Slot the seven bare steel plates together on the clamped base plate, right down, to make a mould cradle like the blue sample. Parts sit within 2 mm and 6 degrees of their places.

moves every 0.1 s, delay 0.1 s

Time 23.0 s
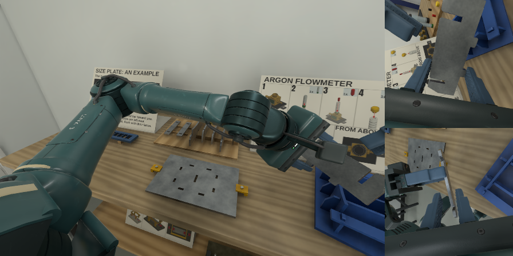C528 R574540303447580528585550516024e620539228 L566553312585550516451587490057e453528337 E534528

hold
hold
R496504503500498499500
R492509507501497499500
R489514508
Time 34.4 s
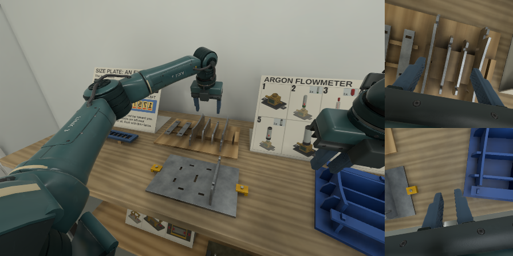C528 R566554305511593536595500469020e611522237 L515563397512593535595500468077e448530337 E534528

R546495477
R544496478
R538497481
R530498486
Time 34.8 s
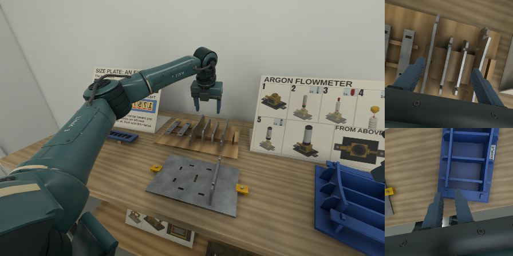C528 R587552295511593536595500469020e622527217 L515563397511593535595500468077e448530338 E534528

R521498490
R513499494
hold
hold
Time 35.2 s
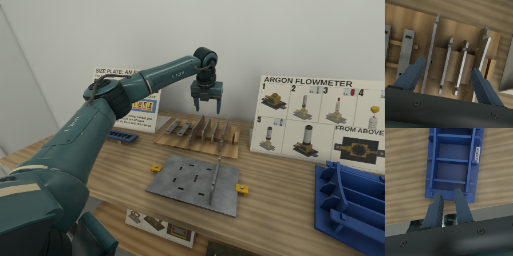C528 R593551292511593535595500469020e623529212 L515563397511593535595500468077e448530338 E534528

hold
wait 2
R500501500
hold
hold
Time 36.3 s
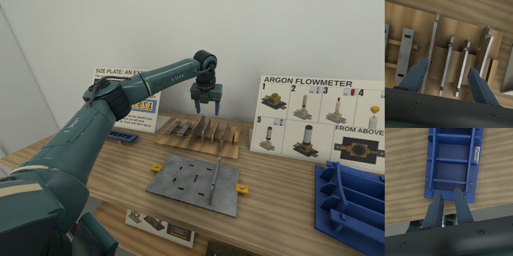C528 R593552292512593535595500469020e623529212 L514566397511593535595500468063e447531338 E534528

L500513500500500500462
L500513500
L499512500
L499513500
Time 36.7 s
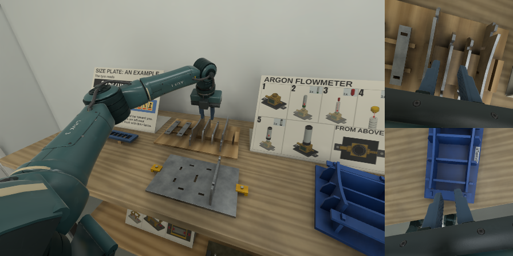C528 R593552292512593535595500469020e623529212 L514571397511593535595500468027e446533338 E534528

L500516500
L501518500
L501518500
L500518500e497504500
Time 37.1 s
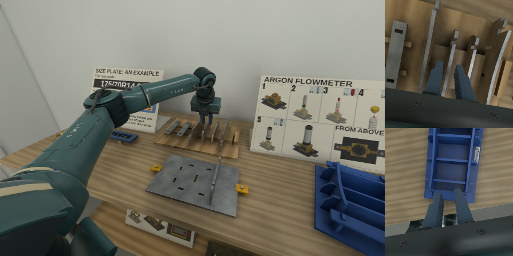C528 R593552292512593535595500469020e623529212 L514578397511593535595500468020e445536338 E534528

L500514501
L500510500
L500506500
hold
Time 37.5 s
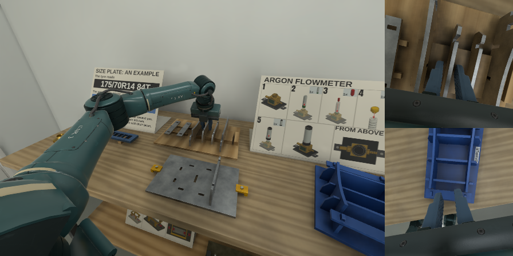C528 R593552292512593535595500469020e623529212 L514584397511593535595500468020e444539338 E534528

hold
hold
L500499500500500500480
hold
L500500500
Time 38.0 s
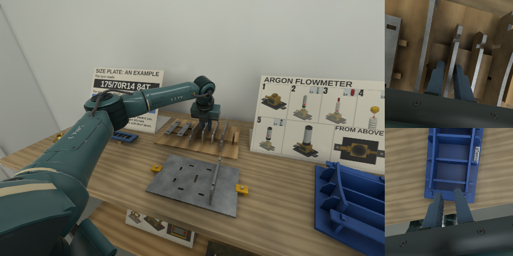C528 R593552292512593535595500469020e623529212 L514584397511593535595500468012e444539338 E534528

hold
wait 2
L500496500
L500489500
L500478499
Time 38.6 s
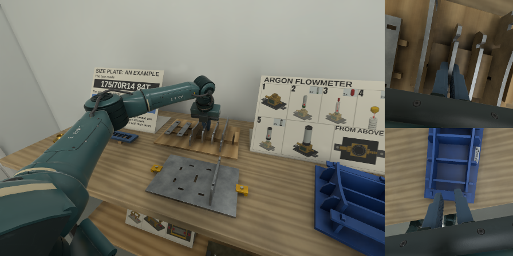C528 R593552292512593535595500469020e623529212 L514584397511593534595500468006e445538338 E534528

L499467498
L495462490
L489466476
L483475464
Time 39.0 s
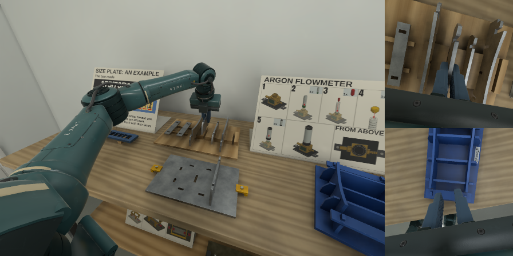C528 R593552292511593535595500469020e623529212 L513570394511593535595500468006e441533337 E534528

L480485458
L479493455
L479497453
L479499453e471500489
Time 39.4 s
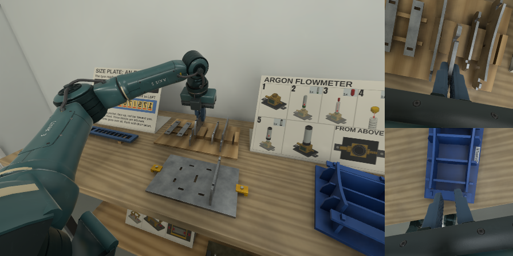C528 R593552292511593535595500469020e623529212 L505565378512593535595500468006e431532335 E534528

L479501453e472500488
L478503453e474504488
L478504454e474504487
L479509455
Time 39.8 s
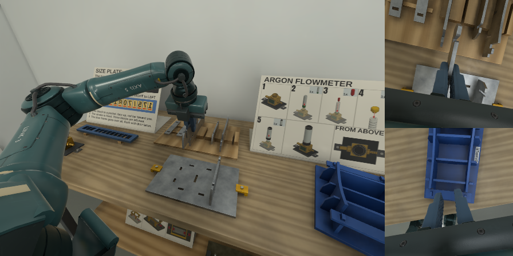C528 R593552292511593535595500469020e623529212 L495565356512593535595500468006e415533328 E534528

L480514456
L484522465
L490529479
L496529491
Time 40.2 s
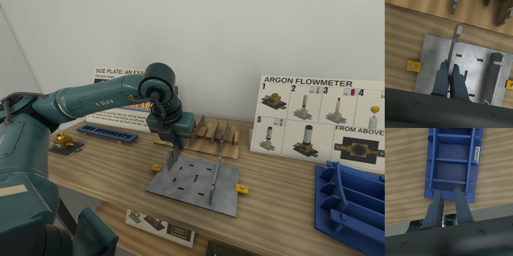C528 R593551292511593535595500469020e623529212 L488570341512593535595500468006e409536324 E534528

L499522497
L500513499
L500507499
hold
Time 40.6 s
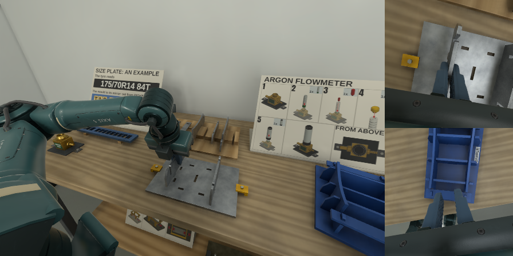C528 R593552292512593535595500469020e623529212 L487580338512593535595500468006e406539323 E534528

L500500500
hold
hold
L500501499
L500504499500499500500
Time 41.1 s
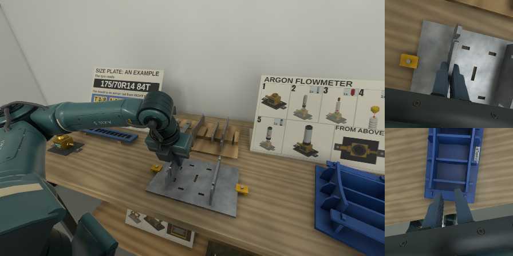C528 R593552292512593535595500469020e623529212 L487581338512593535595500468006e406540323 E534528

L500506499
L500506499
L500507500
L500508500
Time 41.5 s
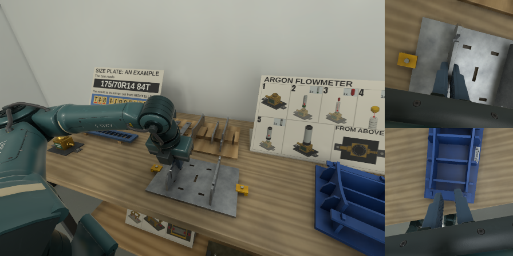C528 R593552292512593535595500469020e623529212 L487584338511593535595500469006e406541323 E534528

L500505500
hold
hold
L500503500500500500514
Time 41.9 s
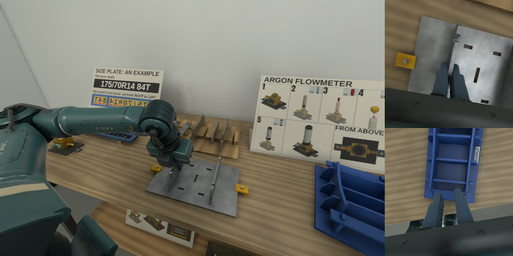C528 R593552292512593535595500469020e623529212 L487585338511593535595500469006e406541323 E534528

hold
hold
hold
L500496500
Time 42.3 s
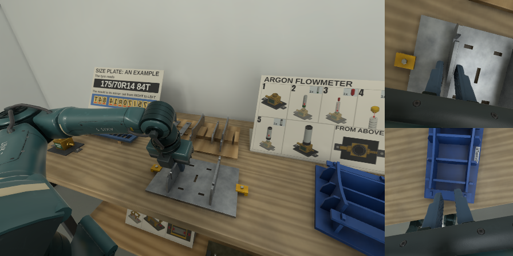C528 R593552292512593535595500469020e623529212 L487586338511593535595500469020e406541323 E534528

L500488500
L501478501
L502468502
L508468512e511485506
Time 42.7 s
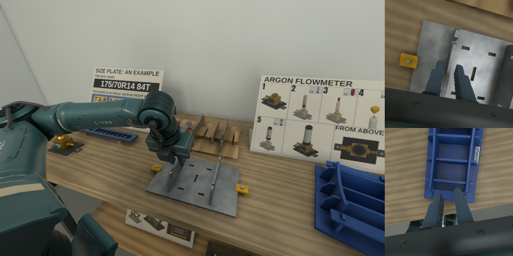C528 R593552292512593535595500469020e623529212 L487579338511593535595500469020e407540323 E534528

L518476527
L525485539
L528492543
L529496543
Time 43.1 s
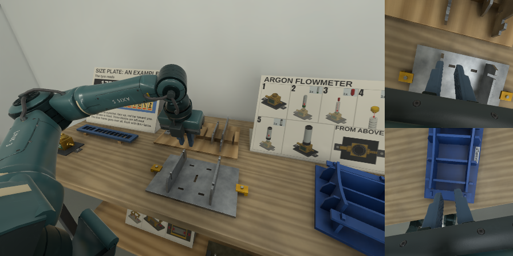C528 R593552292512593535595500469020e623529212 L495570351511593534595500469020e414535328 E534528

L529498543
L529499544
L529499544e532495510
L529499544501501499500
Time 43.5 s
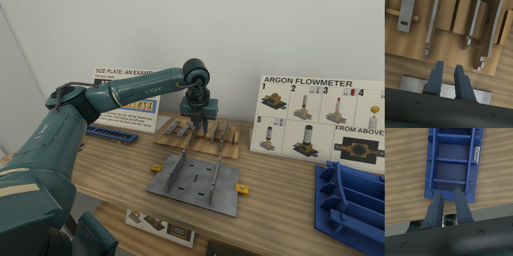C528 R593551292512593535595500469020e623529212 L510569372511593534595500469020e432532335 E534528

L529500544
L526502541
L523503536
L518505527
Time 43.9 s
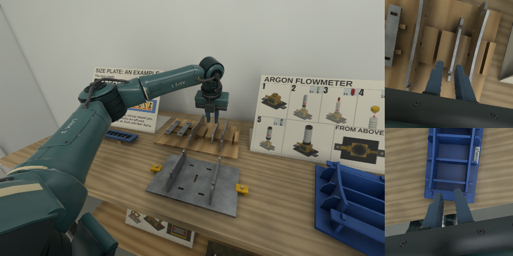C528 R593551292512593535595500469020e623529212 L521570389512593534595500468020e448532338 E534528

L511509516
L504509507
L501505502501500500500
hold
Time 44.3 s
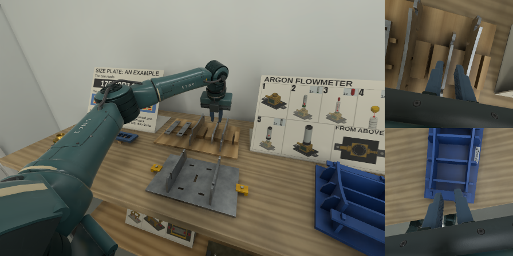C528 R593551292512593535595500469020e623529212 L524573394512593535595500468020e453533338 E534528

hold
hold
L500510500
L500520501
L500524501
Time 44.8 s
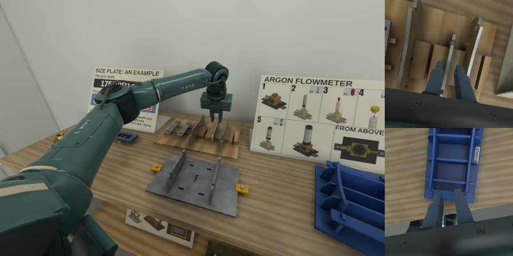C528 R593551292512593535595500469020e623529212 L524576394512593535595500468020e452535339 E534528

L500522500
L500518500
L500513500
L500507500
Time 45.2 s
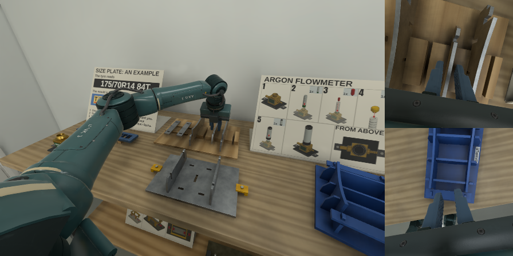C528 R593551292512593535595500469020e623529212 L524584394512593535595500468020e451538339 E534528

hold
hold
L500500500500500500480
hold
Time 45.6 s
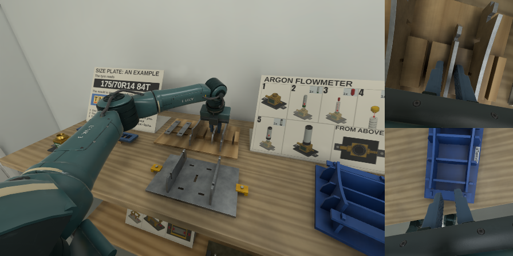C528 R593551292512593535595500469020e623529212 L524585394512593535595500468016e451539339 E534528

hold
hold
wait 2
L500499500
L500492500
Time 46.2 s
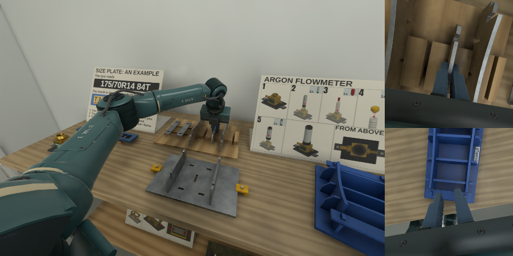C528 R593551292512593535595500469020e623529212 L524585394512593535595500468006e451539339 E534528

L500484500
L500472499
L498465495
L494464483
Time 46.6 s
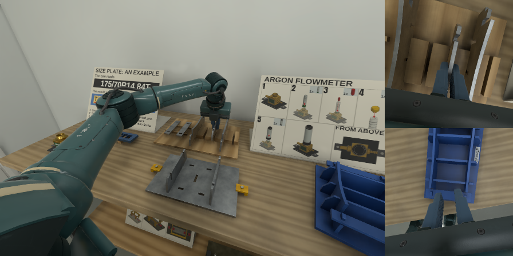C528 R593551292512593535595500469020e623529212 L523577393512593535595500468006e452534338 E534528

L489470469e479485496
L485481459e471489495
L482490454
L482496452
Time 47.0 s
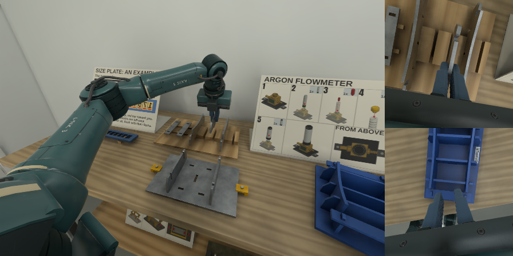C528 R593551292511593535595500469020e623529212 L519567382512593535595500468006e444530337 E534528

L482498453
L482500453
L482501452
L482503452
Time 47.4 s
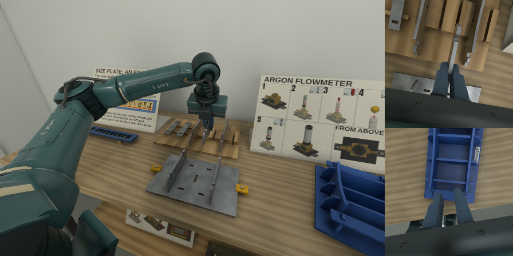C528 R593551292511593535595500469020e623529212 L512565362512593535595500468006e432531335 E534528

L483506453
L483512454e486499494
L485517458
L489525470
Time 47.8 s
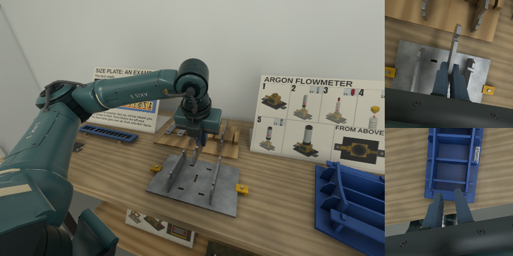C528 R593552292511593535595500469020e623529212 L503569339512593536595500468006e424531332 E534528

L494530484
L498526494
L500518498
L500510499
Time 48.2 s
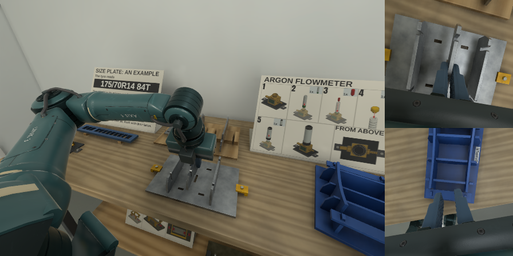C528 R593552292512593535595500469020e623529212 L501580333512593535595500468006e422536332 E534528

L500504500
L500501500
hold
hold
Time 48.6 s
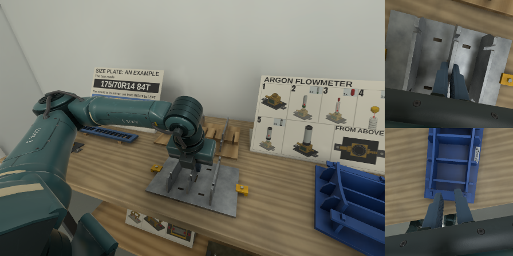C528 R593552292512593535595500469020e623529212 L501582333512593535595500468006e422536332 E534528

hold
L500503500
L500506500
L500507500500499500500
L500506500
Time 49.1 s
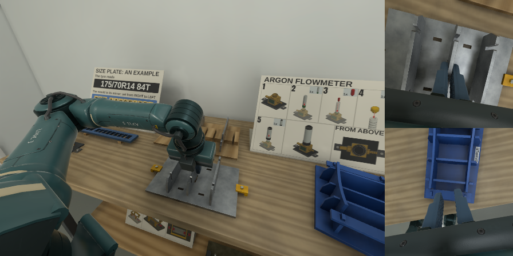C528 R593552292512593535595500469020e623529212 L501585333512593535595500469006e422537332 E534528

L500507500
L500508500
L500505500
L500502500
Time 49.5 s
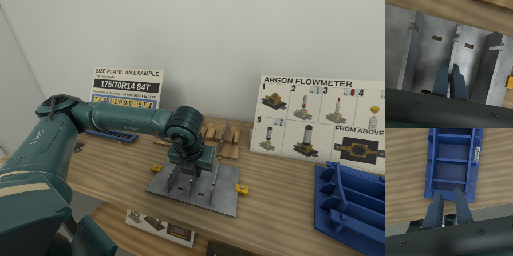C528 R593552292512593535595500469020e623529212 L501587333512593535595500469006e422538332 E534528

hold
hold
L500503500500500500514
hold
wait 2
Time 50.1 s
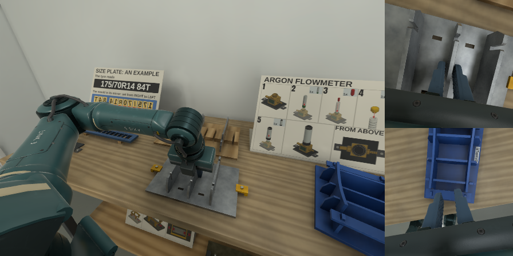C528 R593552292512593535595500469020e623529212 L501588333512593535595500469020e422539332 E534528

L500495500
L500487500
L501476501
L502466503e502485499
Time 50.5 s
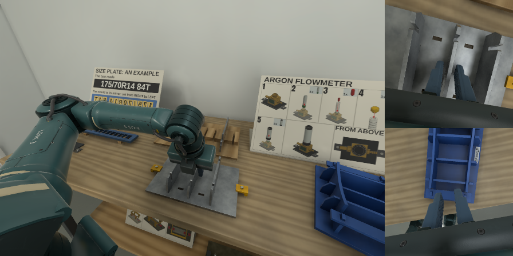C528 R593552292512593535595500469020e623529212 L501585333512593535595500469020e422538332 E534528

L508466515e507483500
L517474531
L523484542
L525491547501501500500
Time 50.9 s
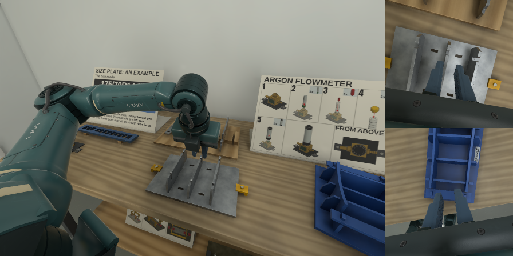C528 R593551292512593535595500469020e623529212 L506571342512593535595500469020e428531334 E534528

L526495548
L526497548
L526498548
L526499548e531497505
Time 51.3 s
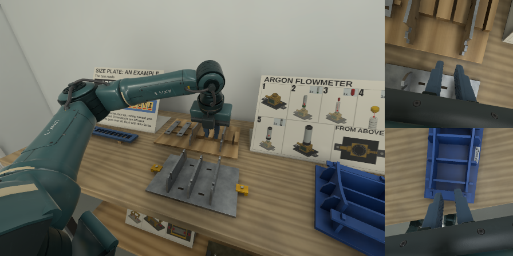C528 R593551292512593535595500469020e623529212 L516569360512593535595500468020e436531336 E534528

L526500548e534497504
L527500549e538500503
L525502546e538501501
L522503541502501499500
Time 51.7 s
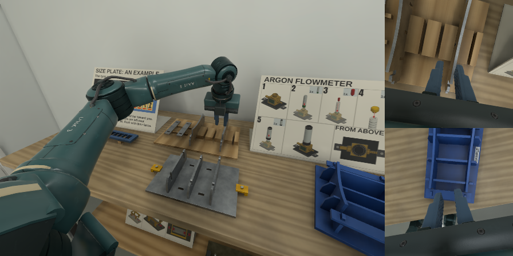C528 R593551292512593535595500469020e623529212 L527569381511593535595500468020e451531338 E534528

L517506531
L510510518
L505509509
hold
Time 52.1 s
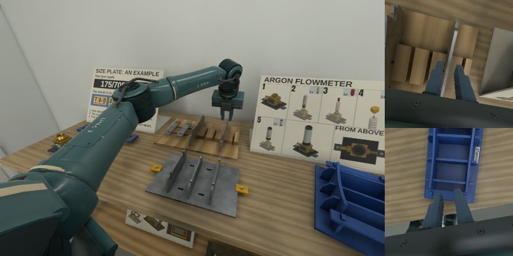C528 R593552292512593535595500469020e623529212 L535572395512593535595500467020e464532337 E534528

hold
hold
L500509500
L500518500
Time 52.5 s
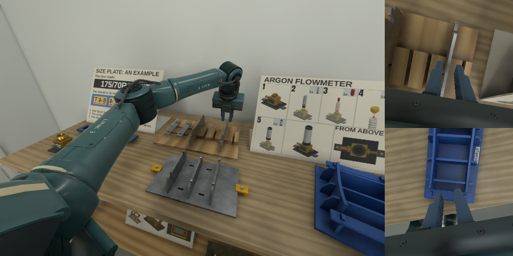C528 R593552292512593535595500469020e623529212 L535573395512592536595500467020e464533337 E534528

L500522500
L500521500
L500517500
L500512500
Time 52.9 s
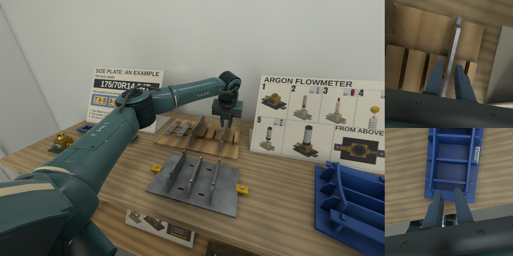C528 R593552292512593535595500469020e623529212 L535582395512592536595500467020e463537338 E534528

L499506500
hold
hold
hold
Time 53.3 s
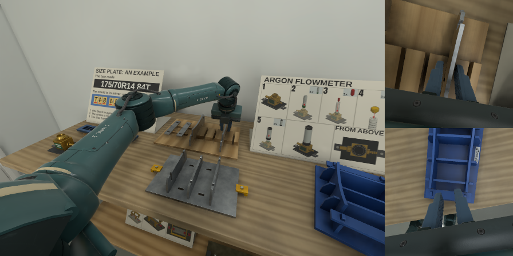C528 R593552292512593535595500469020e623529212 L535584395512592536595500468020e463538338 E534528

L501500500500500500480
hold
hold
hold
hold
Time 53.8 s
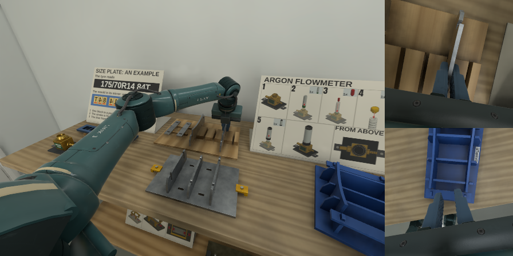C528 R593552292512593535595500469020e623529212 L535584395512592536595500467006e463538338 E534528

hold
L500496500
L500488500
L500475499500501500500
L499463496500502500500
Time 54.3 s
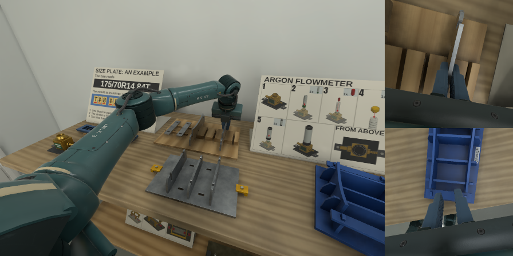C528 R593552292512593535595500469020e623529212 L535582395512592536594500467006e463537338 E534528

L496462490500507500500
L493471484500513500500
L490483480500517500500
L490490479500518500500
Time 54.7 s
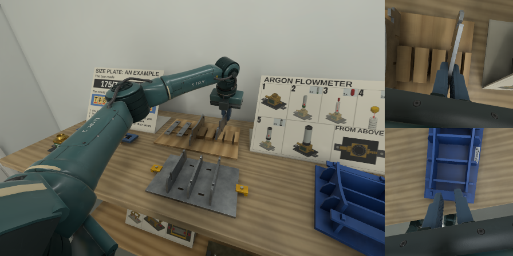C528 R593552292511593535595500469020e623529212 L533569390517592534589500454006e459532338 E534528

L491493478500518500500
L491495478499518501500
L491496478499518501500
L491497478500519500500
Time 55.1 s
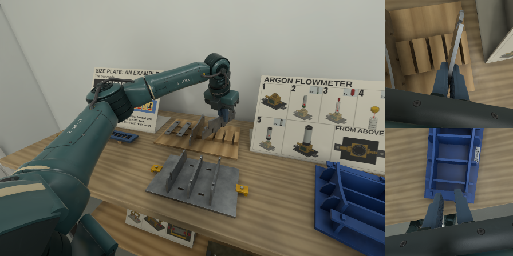C528 R593552292511593535595500469020e623529212 L528566380526593527571500429006e446533338 E534528

L490497478500519500500
L490498478499518500500
L490498477499518500500
L490498478500518501500
